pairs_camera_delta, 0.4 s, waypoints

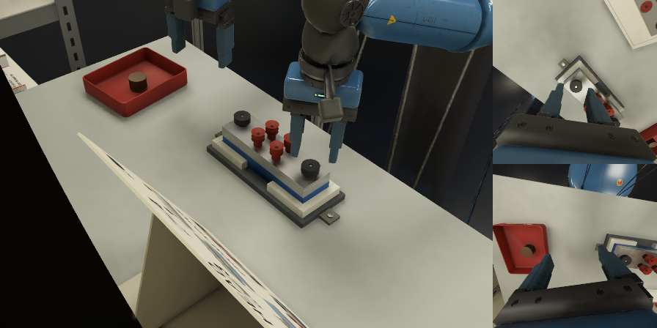R -77 -194 933, -1 74 67, 86 34 -38, 85. L 97 -23 771, -2 74 68, -97 -16 16, 43. Base. Camera 608, 1 -74 -67

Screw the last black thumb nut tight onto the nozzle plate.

R: position x=+0 y=+0 z=+0 | L: position x=+30 y=+3 z=-27 rotation rx=+0.2 ry=+0.3 rz=-0.3 grip=+10 | base forward=+0 left=+0 turn_left=+0.0
